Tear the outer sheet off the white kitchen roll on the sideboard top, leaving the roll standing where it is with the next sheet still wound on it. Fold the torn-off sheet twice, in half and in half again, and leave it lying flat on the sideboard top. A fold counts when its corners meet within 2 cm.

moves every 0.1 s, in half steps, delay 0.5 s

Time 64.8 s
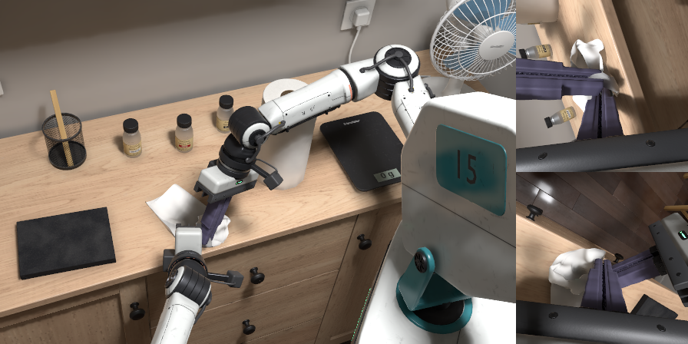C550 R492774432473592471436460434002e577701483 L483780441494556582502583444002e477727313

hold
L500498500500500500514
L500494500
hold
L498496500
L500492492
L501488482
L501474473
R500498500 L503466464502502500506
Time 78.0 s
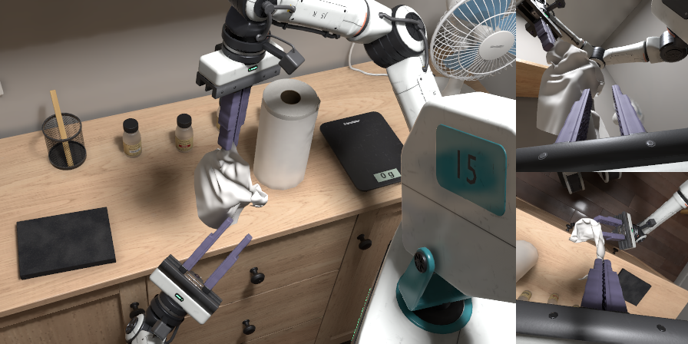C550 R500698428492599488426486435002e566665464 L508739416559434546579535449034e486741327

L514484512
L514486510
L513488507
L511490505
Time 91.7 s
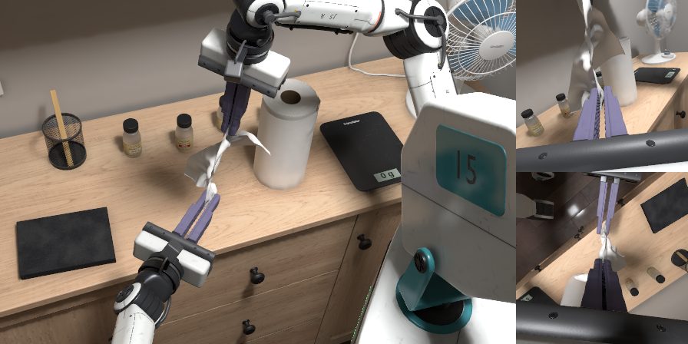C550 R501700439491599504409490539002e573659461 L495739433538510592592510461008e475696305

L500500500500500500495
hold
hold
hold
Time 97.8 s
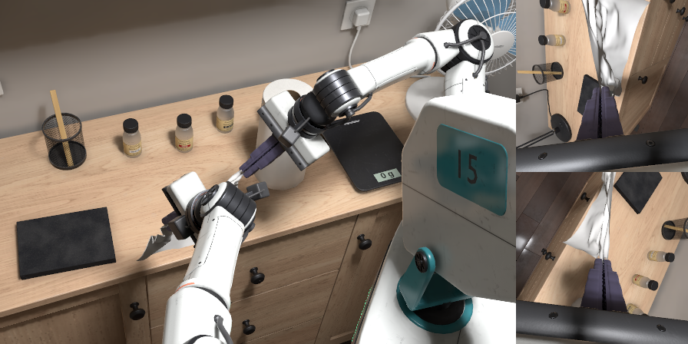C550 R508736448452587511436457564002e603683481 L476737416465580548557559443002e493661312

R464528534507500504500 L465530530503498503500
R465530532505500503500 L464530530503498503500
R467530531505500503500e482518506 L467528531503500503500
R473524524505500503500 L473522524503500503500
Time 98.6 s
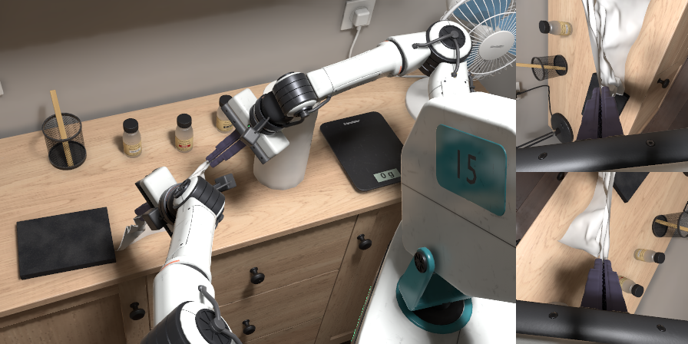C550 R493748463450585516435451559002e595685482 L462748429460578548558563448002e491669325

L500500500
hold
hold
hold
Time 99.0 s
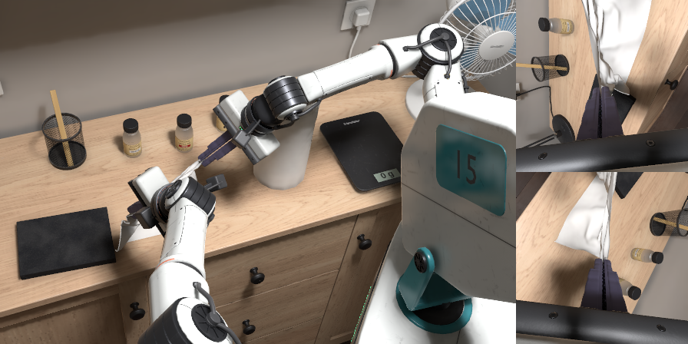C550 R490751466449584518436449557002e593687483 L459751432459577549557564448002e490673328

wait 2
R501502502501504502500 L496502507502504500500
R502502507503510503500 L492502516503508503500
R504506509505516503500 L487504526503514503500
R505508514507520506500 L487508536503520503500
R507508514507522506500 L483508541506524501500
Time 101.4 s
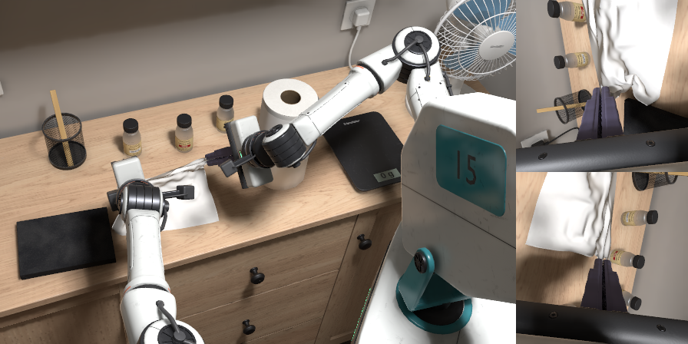C550 R493758472453573550467433567002e583689482 L452758453478568570530573439002e484698334

R507536465506496508500 L503504497500502498500
R504538466505498505500 L503502497500504498500
R502540468505500503500 L502502499
R501540471508500502500e445516482 L501504496
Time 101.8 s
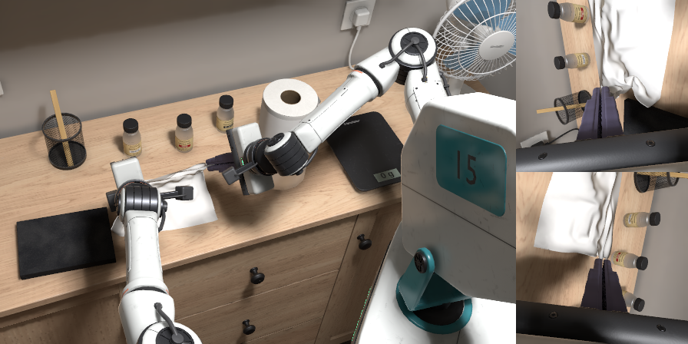C550 R494761469450570550468431565002e580691482 L452758452480568570530573438002e483699332

R503540474506500501500e451518483
R501530480503500503500e464520487
R502522486503500503500e475514492 L500502498
hold
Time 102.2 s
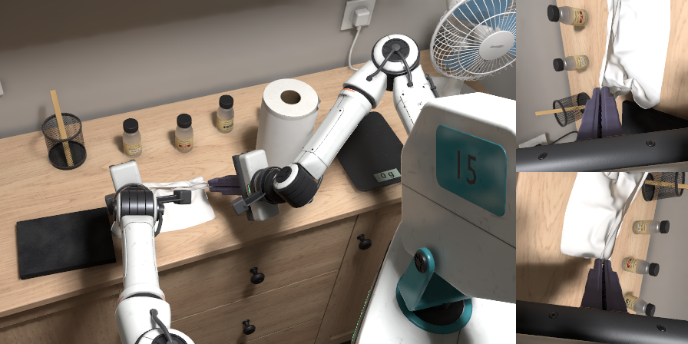C550 R495768462446566552470427562002e574694481 L453759452482568571530573438002e482700331

hold
hold
hold
R500500500500500498512
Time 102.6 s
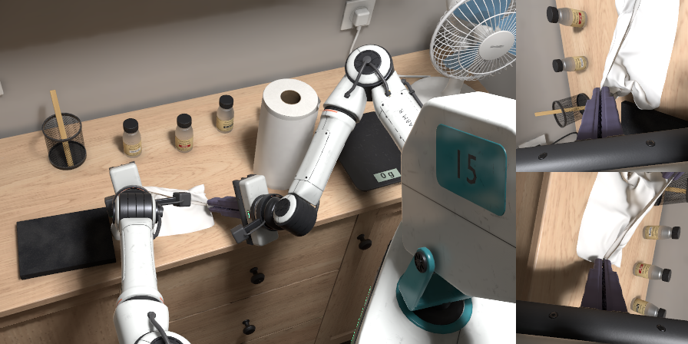C550 R495776456444562555472424558002e563699477 L453759451482567572530573439002e482700331

hold
R500500500500500500500
hold
hold
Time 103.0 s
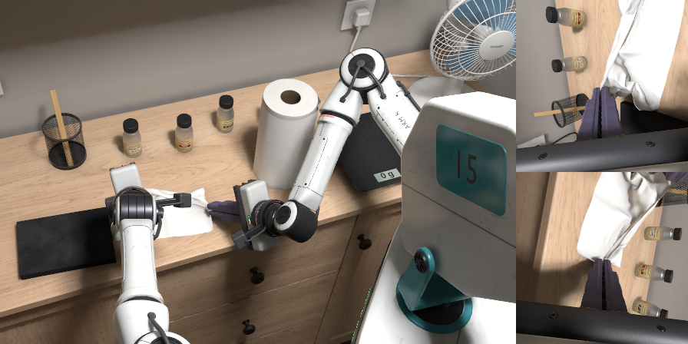C550 R495777456444562555472423558002e562699477 L453760451482567572530573438002e482700331

L500500500
R500500498
R505494495
R511488490
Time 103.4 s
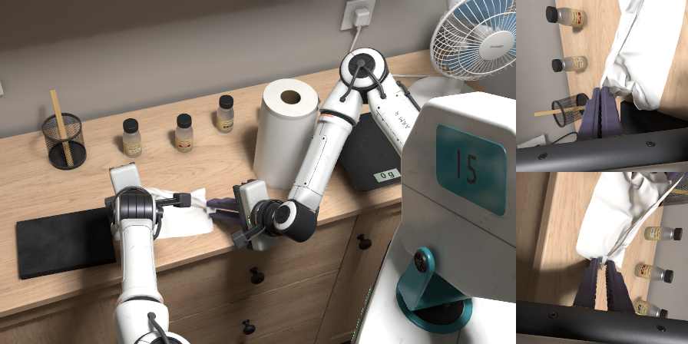C550 R495777456444562555472424558014e562699477 L453759451482567572530573439002e482700331

R517480484
R518478478
R510478476502496499500 L500498500500502498500
R497482472502488499500
R470490465505474497500 L498496501499502496500
R444496461507460496500 L497492505498504493500
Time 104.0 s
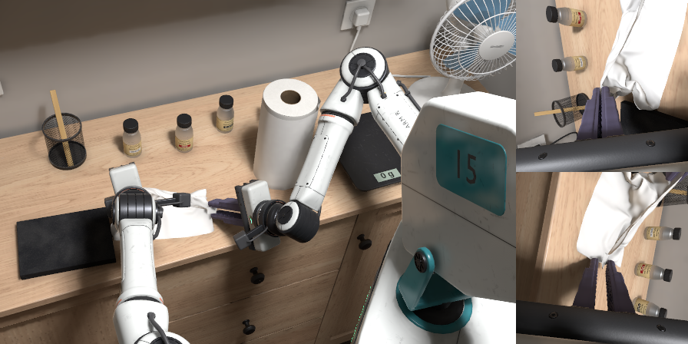C550 R496776454444562555472424558014e562698477 L453759451482567572530573439002e482700331

R432502460508454494500e498480493 L497492505498506491500
R429504461508454494486 L499492504498508491500
R431504470505460495500 L499490504498508493500
R435506481505466495500e508514508 L497490505500506494500
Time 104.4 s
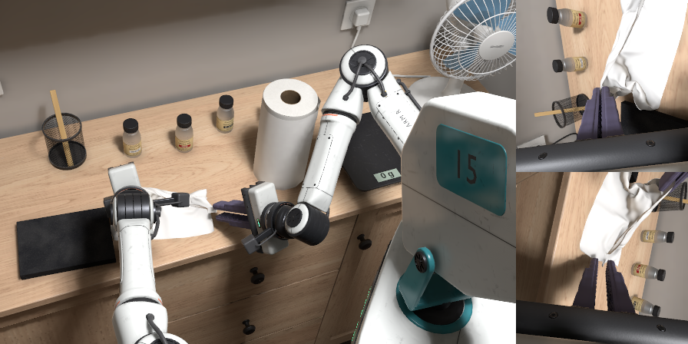C550 R497771448441562552467423555014e561695475 L453759451484568572530573438002e482701331

R435508490505468497500e510518511 L497492505500506492500
R436510494503470497500e506520508 L499494504498506491500
R437508496503472497500e501520504 L500494502499504496500
R441510497503474497500e494514499 L500496502500502498500
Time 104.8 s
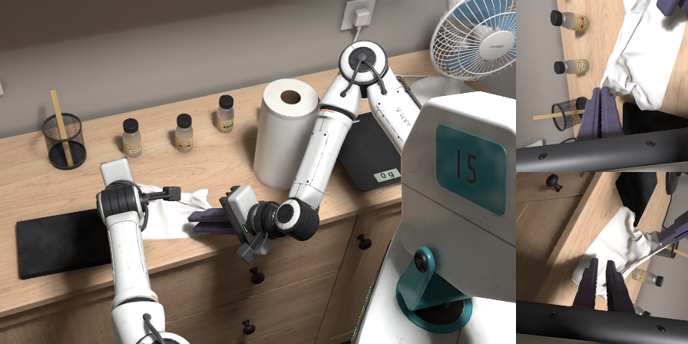C550 R484771441431562537451422538014e560692474 L452757452491570571532570436002e482704333

R450508495502478499500e494514499
R464506497502484499500e498516501 L500500500
R482502499e501514504
hold
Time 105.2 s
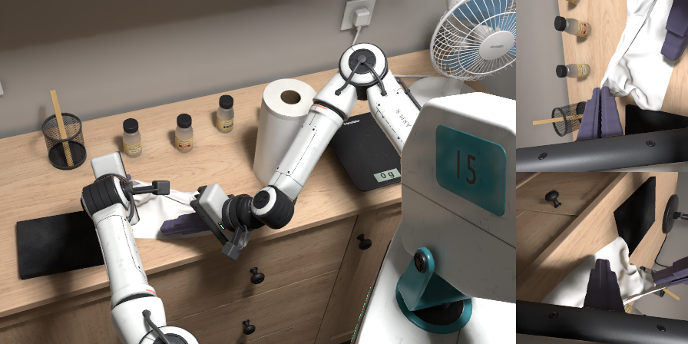C550 R468773437426564520440423520000e560696475 L452755453499571571533567433002e484707337

hold
hold
hold
hold
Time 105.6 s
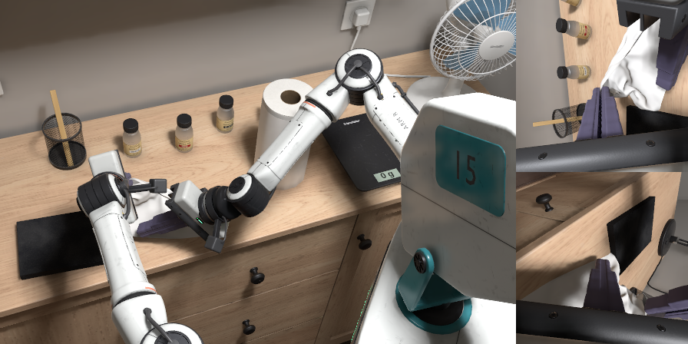C550 R459775437424565512436424510000e559698475 L452755453500570571533567433002e485707337

R492502506
R482506512
R473510516500498500500
R473510518
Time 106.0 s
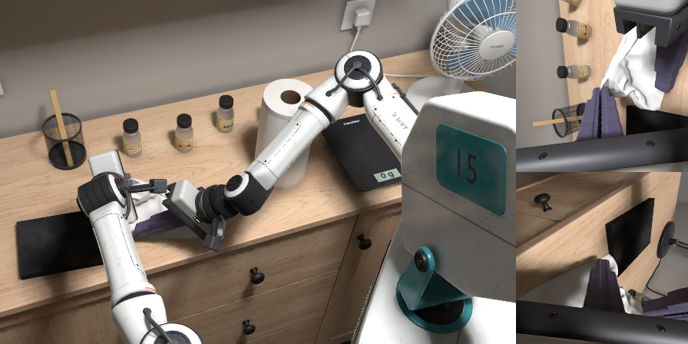C550 R458775437424564511436424509000e559699475 L452755453500570571533567434002e485707337

R480514514
R488518507
R493516504
R496514501 L500500500498502500500
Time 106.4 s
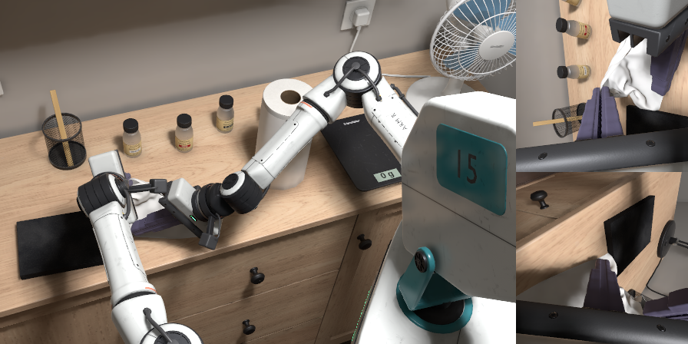C550 R455776439424564511436423509000e558700475 L452755453500570571533567434002e485707337

hold
R502506499 L500500500500500500500
R506506493500498500500
R512504486498494500500
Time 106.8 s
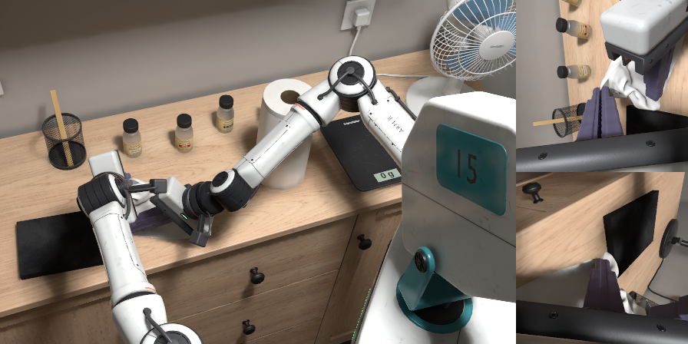C550 R452779441424564511436424509000e557702474 L452755453500570571533567434002e485707337

R518504480499490498500e507494504 L500498502
R523506475500488498500e509494504 L498496501
R523506473500488498500e516506510 L497492503500498502500
R523504473499488498500e519516513 L497492505
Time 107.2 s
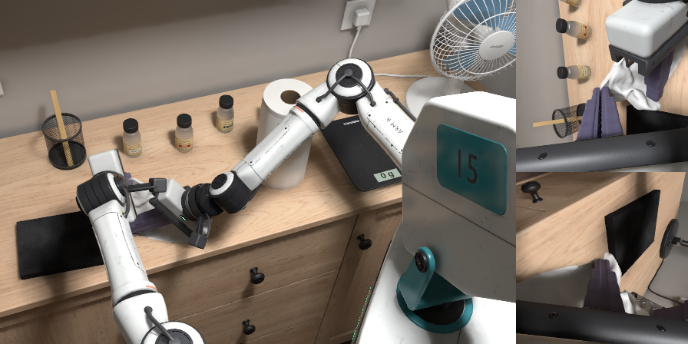C550 R451780441424564511437423509000e557703474 L452755453500571571533567433002e485707338

R523504473498488500500e516512510 L499490506498498501500
R523504473500488500500 L499492504498498501500
R521504474500490498500 L499492504500498502500
R515504481499492498500 L497494503
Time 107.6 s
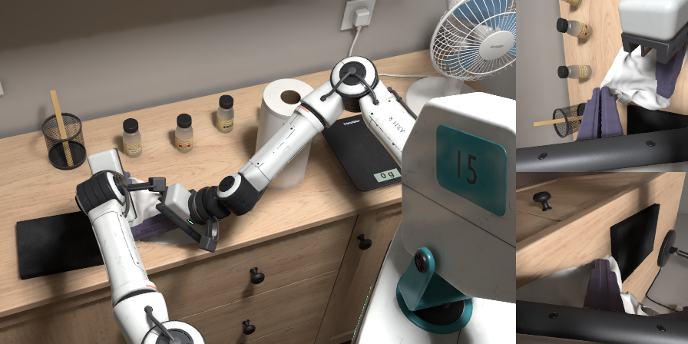C550 R455780437423564505436423504000e558702475 L451755453500571571533567433002e485707338

R509504488
hold
hold
hold
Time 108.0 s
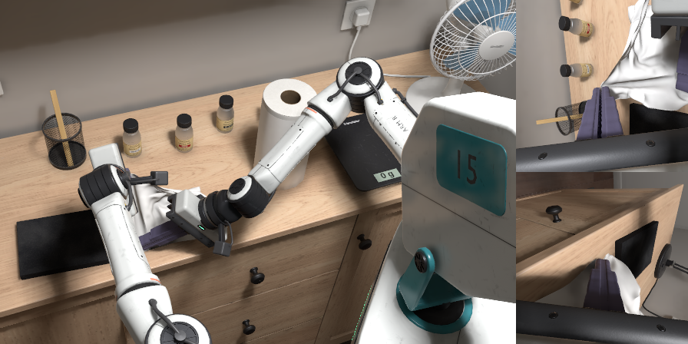C550 R460780431423564499436423498000e562705477 L451753454498572570533566433002e486705340

hold
hold
hold
hold
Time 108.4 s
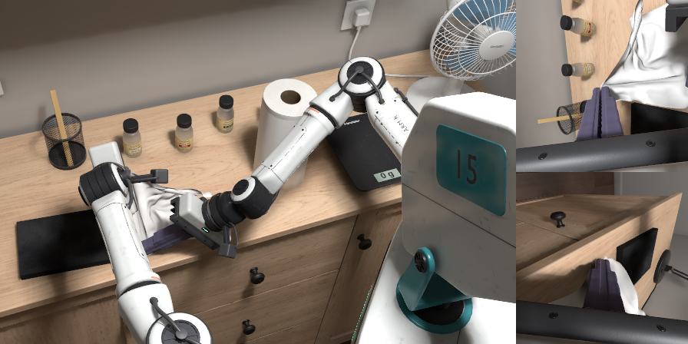C550 R461780429423564496436423497000e562705478 L451752454497572570533567433002e487705340

hold
L500506502502500500500
L497512503
L497516503504502501500
L499518506504504499500
L497518505504502499500
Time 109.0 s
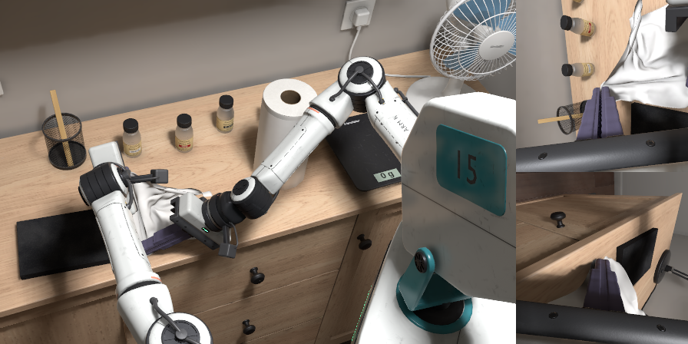C550 R461780429423564496436423497000e562705478 L451752454497572570533567433002e486705340

L499514504502502499500
R504498501 L500506502
R510490501
R520480503498506500500
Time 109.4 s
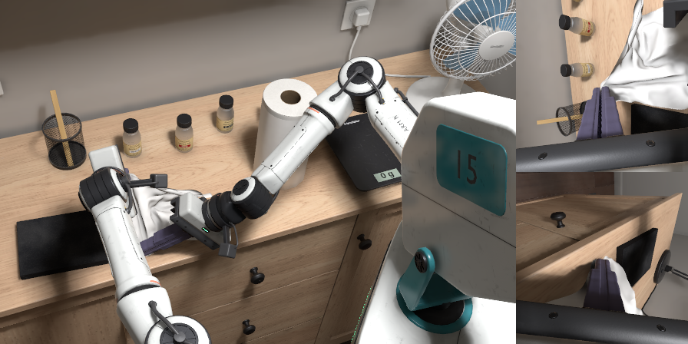C550 R461780429423564496436423497000e562705478 L450755455498570571532568434002e486707340

R530474505496512501530
R547474512494526500500
R563478518492536500500
R571480522487544501500e522504510
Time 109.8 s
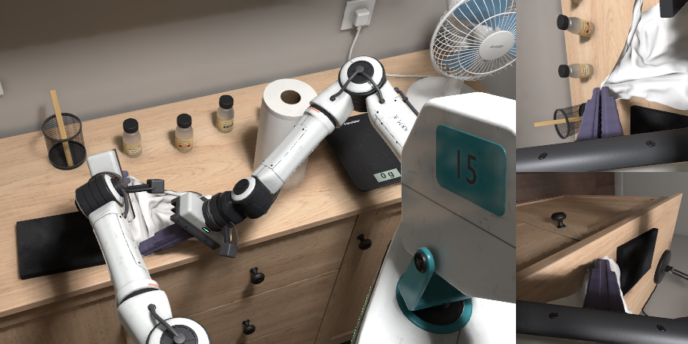C550 R462779429424564496436424497000e563704478 L450757456499569573532569435002e487709341

R567480527487546501500
R557476535487548501500 L500502500
R549476543486550498500
R545476549486552498500
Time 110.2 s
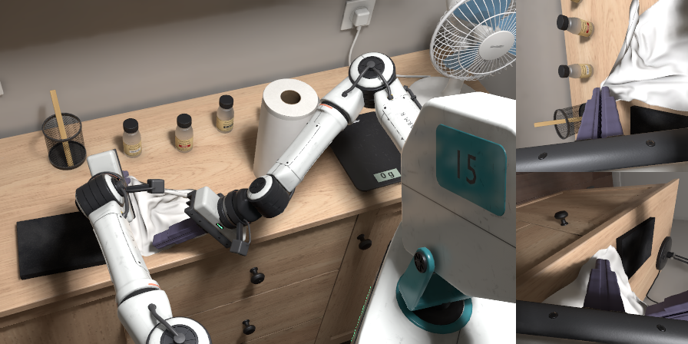C550 R470774431423564504436423509000e567704480 L450757456499569573532569435002e487709341

R544476546488550499500e497488497
R536480538490542499500e498486500
R524486527492530500500
R513494516496516499500
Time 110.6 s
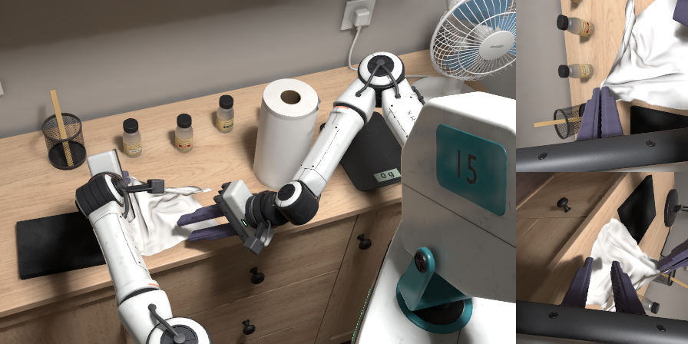C550 R485769439429566526447426541030e572704482 L450757456499569573532569435002e487709341

R505498505500506500500
hold
hold
R501498511494504499503
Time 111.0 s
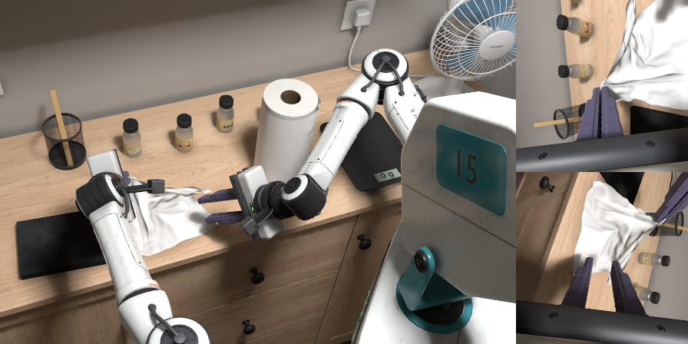C550 R492765446438568539461430560030e572702482 L450757456499569573532569435002e487709341

R502494523486506497504
R505490536479510493500
R506486541475512492500
R505488536477510494500
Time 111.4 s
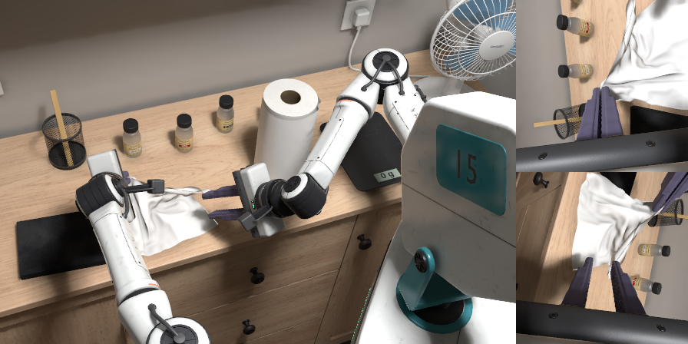C550 R493764447440568542464431562030e572702482 L450757456499569573532569435002e487709341

R503490528483508496500
hold
R499498504498502500500
R500500500
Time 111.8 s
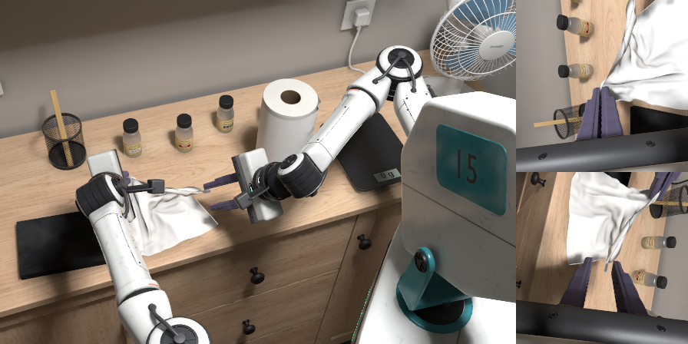C550 R494762454446576536466442574034e582701484 L450757456499569573532569435002e487709341

hold
R500502500502500500497
R498508501509500504500
R495516503517500506500
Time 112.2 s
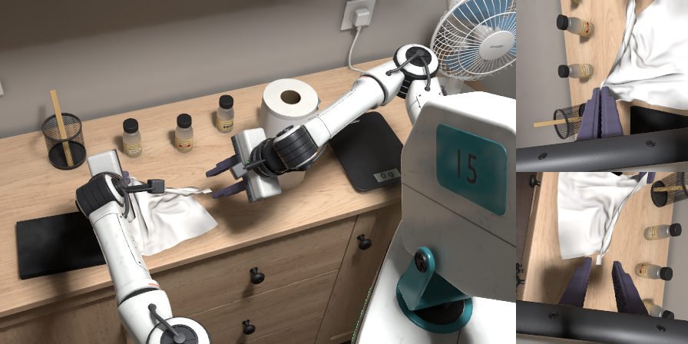C550 R495761458449580531468449580034e586701485 L450757456499569573532569435002e487709341

R493524504523500508500
R490526506522500510500
R487526509515500508500
R484524513
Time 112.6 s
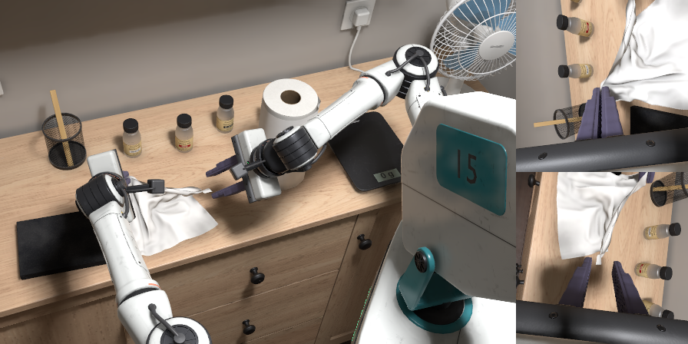C550 R495761458448579534469446578034e586702485 L450757456499569573532569435002e487709341

R484520513e494502499
R487516509
R493506504
R498502501
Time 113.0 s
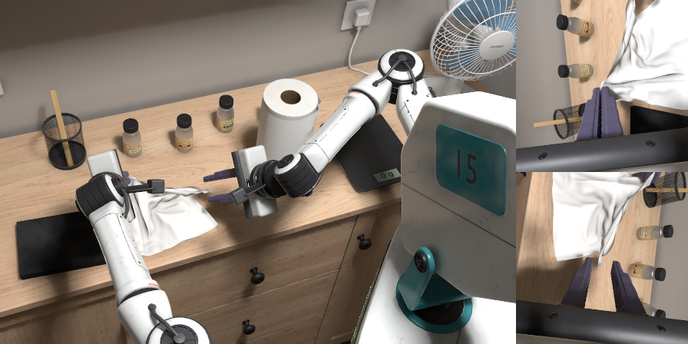C550 R493766459444570544472434570031e581704484 L450757456499569573532569435002e487709341

hold
hold
R502500500500500500481
R503500503500500500469
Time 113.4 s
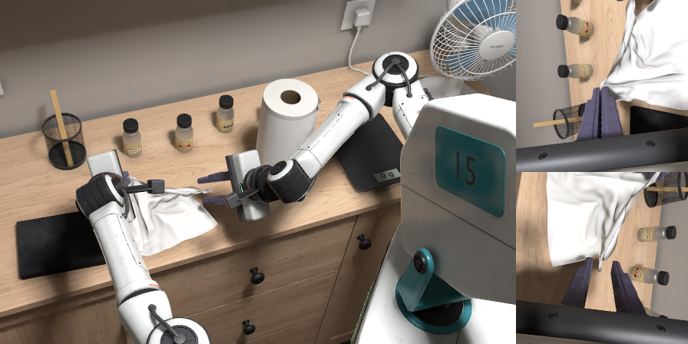C550 R490770461443569545473433569031e579706484 L450757456499569573532569435002e487710341

hold
hold
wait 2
R501496504500500498500 L500500500501500502500
R502490509 L500498500
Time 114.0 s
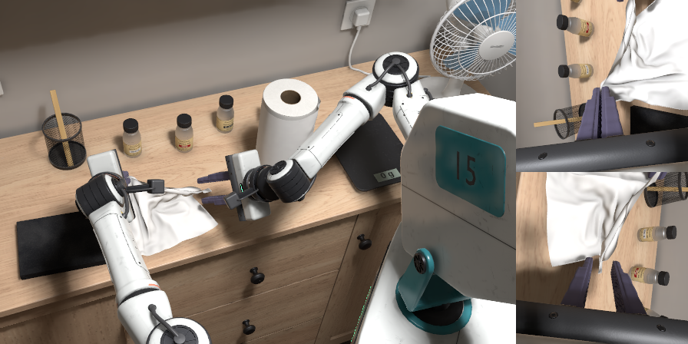C550 R490770462443569545473433569027e579706484 L450757456499569573532569435002e487710341

R500482515501502496500 L498498500499498504500
R501476521 L500498500499496504500
R502472523503502497500 L500498500499496506500
R502472523503502495500 L500498500500496506500
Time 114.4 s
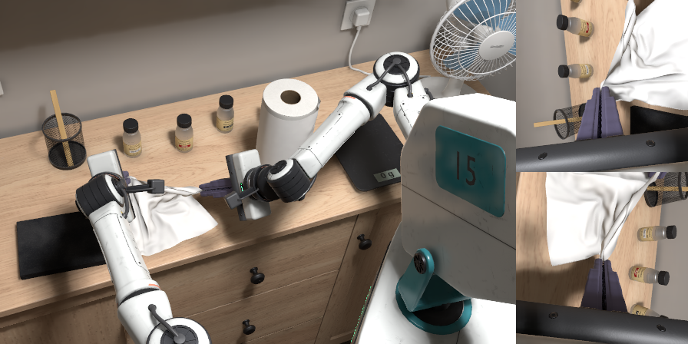C550 R490770462444570544472433569002e579705484 L450757456499569573532569435002e486710340

R502472525503504495500 L502498500500496506500
R502472525501504496500 L500498500499496506500
R502472523501502496500 L500496500499498506500
R502474523503502497500 L500498500499498506500
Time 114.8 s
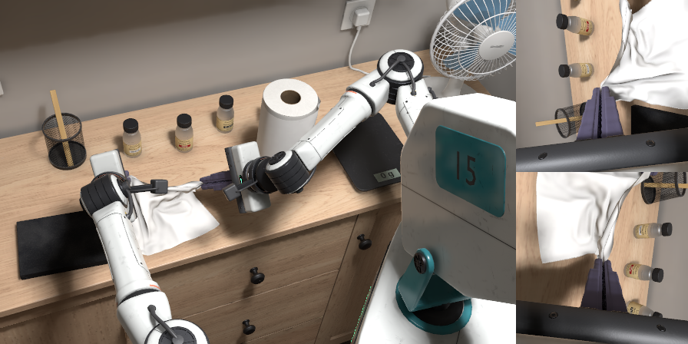C550 R490767465446571545471434569002e581704484 L450757456496569573531570435002e486709339

R502480517503502497500 L498500500
R501488511501502496500 L498500500500498502500
R500494506
hold
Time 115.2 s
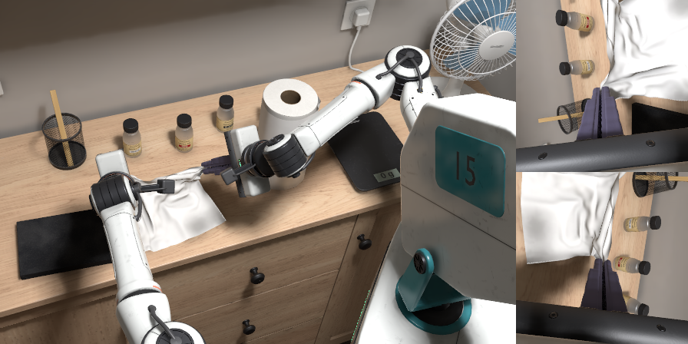C550 R491760471449572548471433569002e584701485 L450756456490569572529571436002e485706338

L500500500
hold
hold
R500504498502498500500 L503502495501496502500
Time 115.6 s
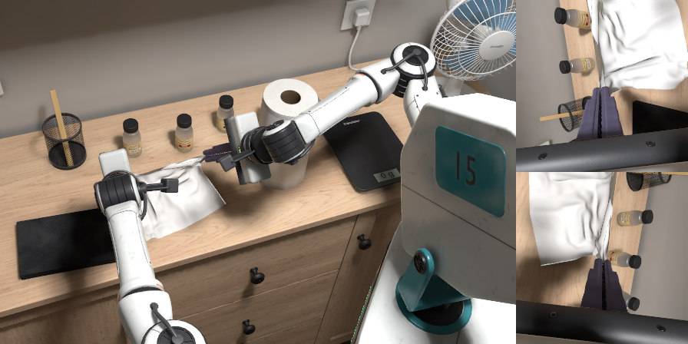C550 R491756474452572549470433568002e585700485 L450756456488569572528572436002e485705337

R501508494502494500500 L505508489501494502500
R502514492501490502500 L507512479500490502500
R502518490501488502500 L511518472500484502500e494454476
R505520487504486501500 L514520469501484504500
R506522485504486501500 L515524467501486504500
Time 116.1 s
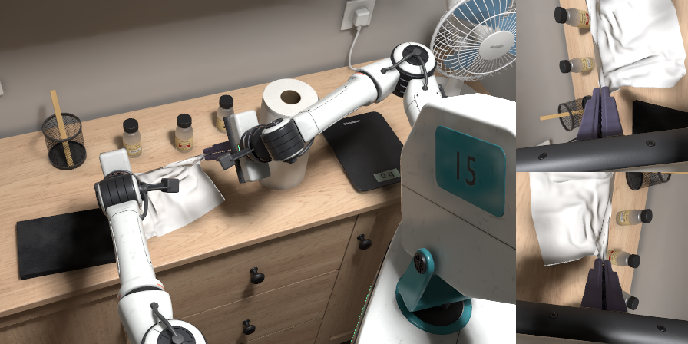C550 R491756474452572549470433568002e585700485 L450756456487569572529572436002e485705337

R506524483503488503500 L514526469501488502500
R509526482503492503500 L516526471501488502500e501476488
R509526482505492503500 L516528471503490503500e491500479
R508526484505492503500 L515526473504492501500
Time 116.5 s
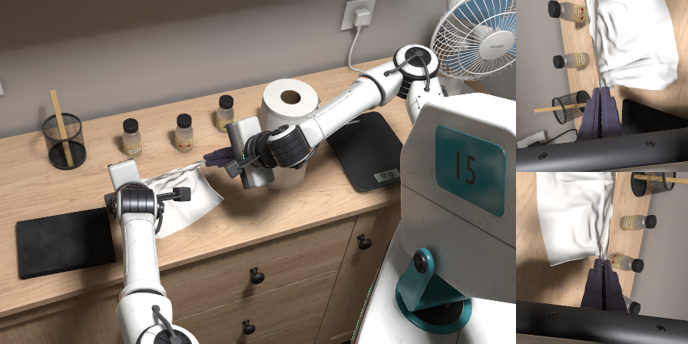C550 R492760472446570547465431563002e588702485 L452760450477568570533573440002e483696331

R507520487 L511520480502494500500
R504514491502498500500 L507510487501496502500
L504506493
L500502498500498500500
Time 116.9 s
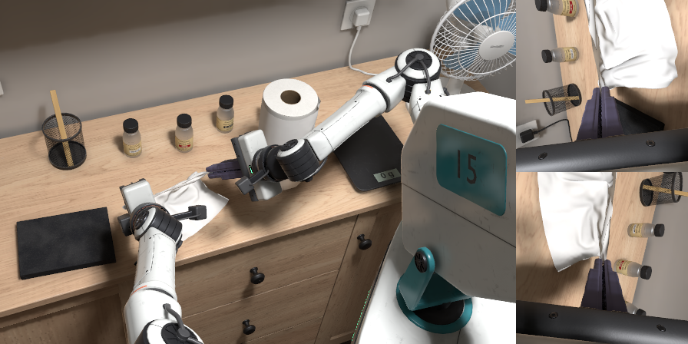C550 R494765468441568545462428558002e589705486 L456765443470565569536575445002e483690328

hold
L500500500
R500500500
hold
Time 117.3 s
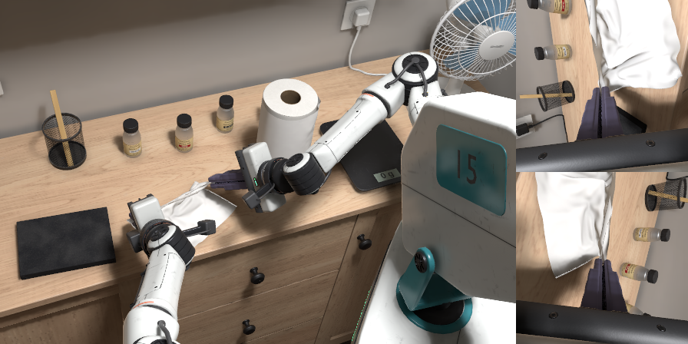C550 R495768466440566545461427556002e589706486 L458768440467564569536576447002e481693325

hold
R502504500502498500500 L500504500502500500500
R502508500 L502508500501498502500
R502514500502498500500 L502514499501496502500
R502518500503498503500e496500499 L502518499503496503500
R502522500503498503500e496506499 L502522499503496505500
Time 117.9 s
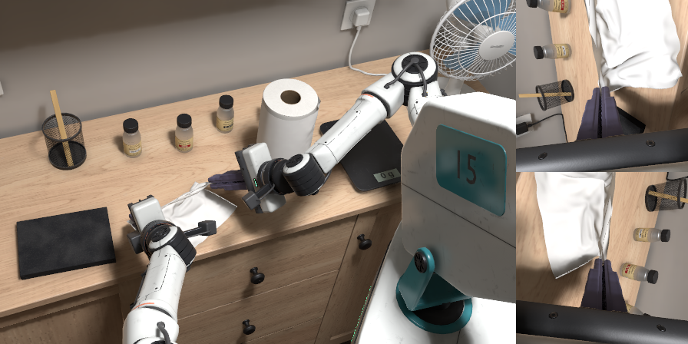C550 R495768466440566545461427556002e589706486 L458768440467564569537576447002e481693325

R500520500503498503500e500510502 L504522499503496505500
R501522502503498503500 L506520500503496505500
R502520500503496503500 L503518497503496503500
R502516500504496501500 L502516499503496503500
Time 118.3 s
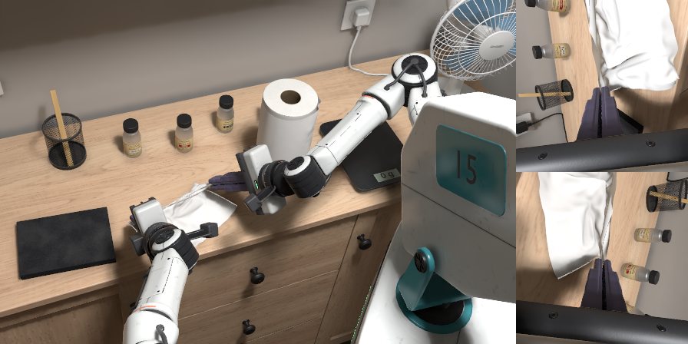C550 R495771466439565545461426555002e589707486 L458771440465563569537577448002e480697325

R501510502 L502510500
R500506502502500500500
R500502500 L500500500
hold
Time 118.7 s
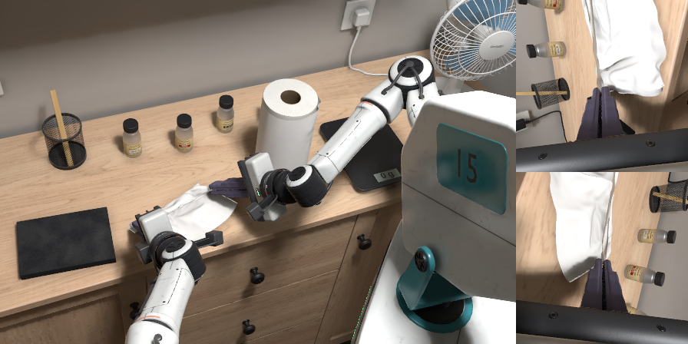C550 R495775466436562545462424552002e589710486 L459775440460560569536580451002e479703325

hold
hold
hold
R500500500500500500512
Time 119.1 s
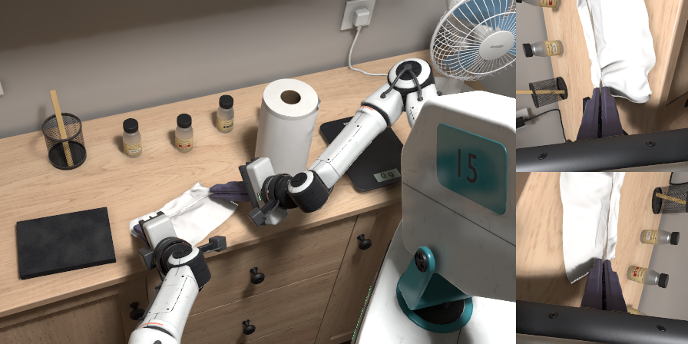C550 R495777467436561546462423550002e589710486 L459777439459559569536581453002e479706325

hold
hold
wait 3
R502496499
R508492494
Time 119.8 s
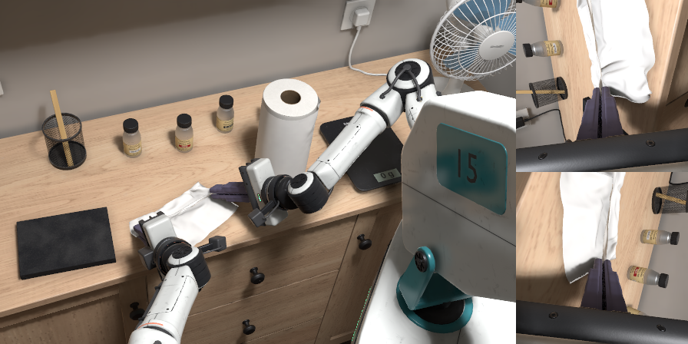C550 R495777466436561546462422550012e589710486 L459777439459559569536581453002e479705325

R515484489
R522478485
R522478479500496498500 L500500500502502500500
R516480471501490496500 L500500500502504499500
